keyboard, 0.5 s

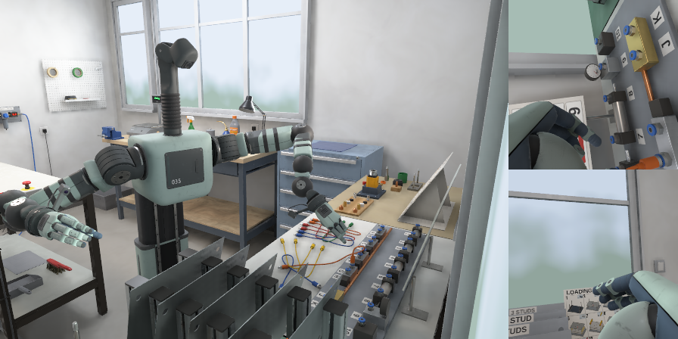R -337 310 675, 91 41 3, 23 -45 -86, 81, tips 13 -10 103, 18 89 104, 3 90 105, -11 90 102. L 268 489 1025, 58 81 8, -21 6 98, 16, tips 13 -19 104, 13 -60 105, 6 -36 61, -9 -35 54. Base. Camera 632, 0 25 97, 100 1 0

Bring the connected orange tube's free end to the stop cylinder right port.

L> a40 r4 w19 k2 e3 j20 ring 0 1 1
